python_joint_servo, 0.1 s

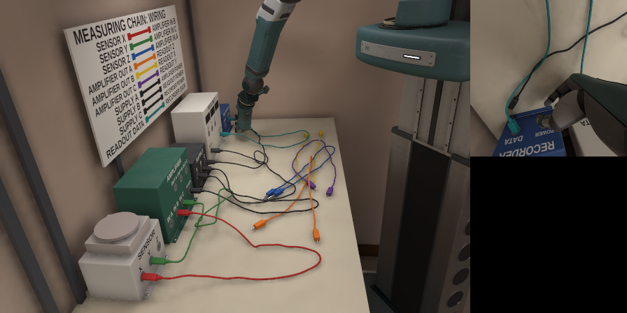R joints 69 84 70 -5 -159, 277 -631 53, 12 -90 -41, 14 42 -89, 12, tips 15 28 124, 15 66 126, 6 44 74. Torso joints 849. Base. Camera 711 651 567, -28 -86 -44, -93 35 -9
arm.servo_j([1.200, 1.473, 1.226, -0.082, -2.772])
arm.gripper.move(0.012)
arm.move_thumb(0.015, 0.028, 0.124)
arm.move_index(0.015, 0.066, 0.126)
arm.move_middle(0.006, 0.044, 0.074)
torso.move(0.849)
base.move(0.000, 0.000, 0.000)

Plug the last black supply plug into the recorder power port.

arm.servo_j([1.198, 1.408, 1.325, -0.109, -2.735])
arm.move_thumb(0.015, 0.027, 0.125)
